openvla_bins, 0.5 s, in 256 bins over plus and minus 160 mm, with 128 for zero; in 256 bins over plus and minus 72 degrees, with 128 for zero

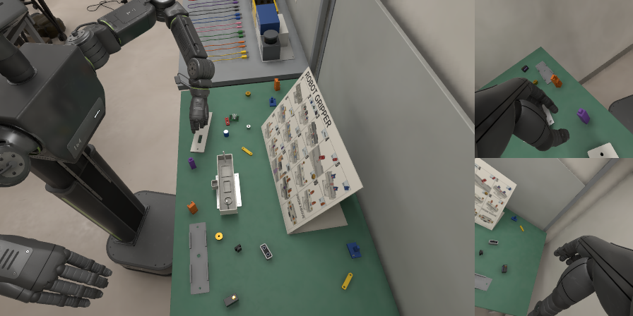R -238 162 392, 6 55 83, 98 12 -15, 81, tips 13 -10 103, 18 89 104, 3 90 105, -11 90 102, -24 88 86. L -154 -112 972, -14 56 82, -3 -83 56, 16, tips 12 -19 104, 13 -60 106, 6 -37 62, -8 -34 54, -18 -34 48. Base. Camera 912, -7 -56 -83

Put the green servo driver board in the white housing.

128 128 128 128 128 128 255 128 128 128 128 128 128 128 128 128 128 128 128 128 128 128 168 80 171 128 98 70 52 128 127 128 128 129 128 128 128 128 128 128 129 128 129 129 128 128 128
